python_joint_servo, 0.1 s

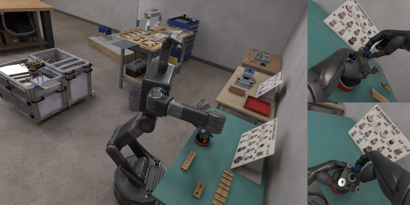R joints 96 19 -111 118 -136 73 -75, 410 16 954, 2 6 -100, 99 14 3, 13, tips 15 32 124, 24 61 126, 6 60 125, -9 41 60, -22 40 55. L joints -9 22 -25 108 93 -15 9, 380 18 896, 16 -98 -8, -99 -16 0, 58, tips 18 -15 128, 26 -90 128, 3 -87 131, -13 -118 118, -31 -109 99. Torso joints 346. Base. Camera 105 -1127 1840, -9 82 -56, 97 21 14
right.servo_j([1.673, 0.323, -1.944, 2.051, -2.367, 1.270, -1.307])
right.gripper.move(0.013)
right.move_thumb(0.015, 0.032, 0.124)
right.move_index(0.024, 0.061, 0.126)
right.move_middle(0.006, 0.060, 0.125)
right.move_ring(-0.009, 0.041, 0.060)
right.move_little(-0.022, 0.040, 0.055)
left.servo_j([-0.161, 0.376, -0.433, 1.882, 1.618, -0.262, 0.152])
left.gripper.move(0.058)
left.move_thumb(0.018, -0.015, 0.128)
left.move_index(0.026, -0.090, 0.128)
left.move_middle(0.003, -0.087, 0.131)
left.move_ring(-0.013, -0.118, 0.118)
left.move_little(-0.031, -0.109, 0.099)
torso.move(0.346)
base.move(0.000, 0.000, 0.000)

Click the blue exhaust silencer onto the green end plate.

right.gripper.move(0.026)
right.move_thumb(0.015, 0.027, 0.124)
right.move_index(0.023, 0.067, 0.126)
right.move_middle(0.006, 0.068, 0.126)
right.move_ring(-0.009, 0.041, 0.066)
right.move_little(-0.022, 0.040, 0.059)
left.servo_j([-0.161, 0.377, -0.435, 1.883, 1.612, -0.259, 0.154])
left.gripper.move(0.043)
left.move_thumb(0.020, -0.049, 0.123)
left.move_index(0.025, -0.076, 0.129)
left.move_middle(0.003, -0.071, 0.128)
left.move_ring(-0.013, -0.119, 0.118)
left.move_little(-0.031, -0.110, 0.098)
